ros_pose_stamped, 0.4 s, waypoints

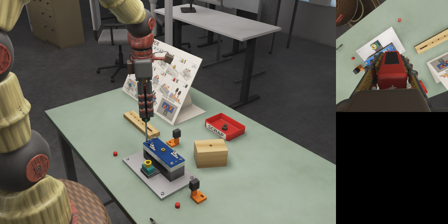R 480 133 218, 2 -1 -100, 60 80 0, 41. Camera -100 -562 735, 60 61 -51, 71 -70 0
pose: {position: {x: 0.4798, y: 0.1335, z: 0.2182}, orientation: {x: 0.318, y: 0.948, z: -0.004, w: 0.010}}
gripper: {position: 0.0414}

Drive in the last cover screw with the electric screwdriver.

pose: {position: {x: 0.4805, y: 0.1333, z: 0.2503}, orientation: {x: 0.314, y: 0.949, z: -0.003, w: 0.015}}
gripper: {position: 0.0312}
